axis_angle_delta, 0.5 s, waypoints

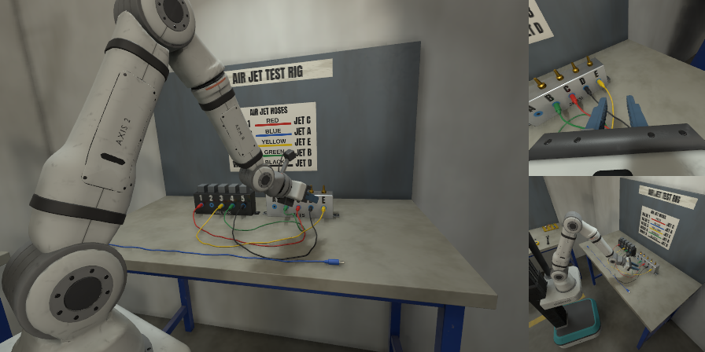R 649 -99 129, 84 -26 -48, -30 -95 0, 32. Base. Camera -58 -398 370, 82 53 -21, 53 -85 -6

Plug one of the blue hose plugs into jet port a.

position: -11.1 -6.6 -1.4; rotation: 0.08 0.11 -0.99 35.3
